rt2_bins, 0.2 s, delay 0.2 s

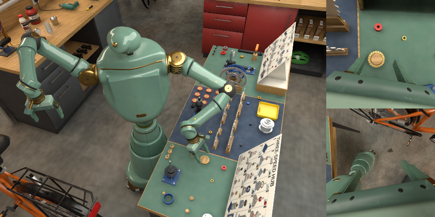R 306 -419 1271, 0 0 -100, 0 -100 0, 110. L 423 317 908, 34 36 -87, 72 -70 0, 72. Base. Camera 1167 89 2143, -68 3 -73, 13 99 -8

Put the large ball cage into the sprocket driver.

0 128 128 128 128 128 128 0 128 129 127 128 127 128 88 128 128 128
